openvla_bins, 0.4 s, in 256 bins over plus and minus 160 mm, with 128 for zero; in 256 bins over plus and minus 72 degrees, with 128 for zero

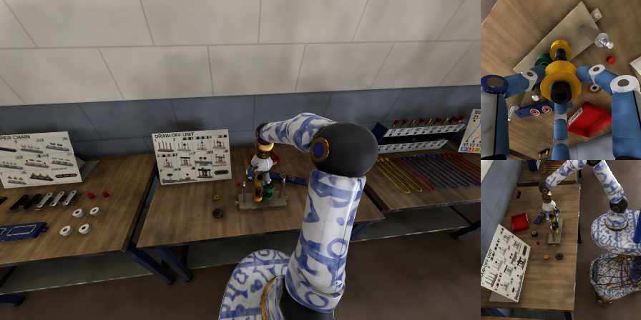R 90 87 747, 0 73 68, -44 -61 66, 44, tips 0 -31 146, 26 15 146, -26 15 146. Base. Camera 1621, 0 -73 -68

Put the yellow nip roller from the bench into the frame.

128 145 144 128 128 128 52 128 128 128 128 128 128 128 128 128 128 128 128
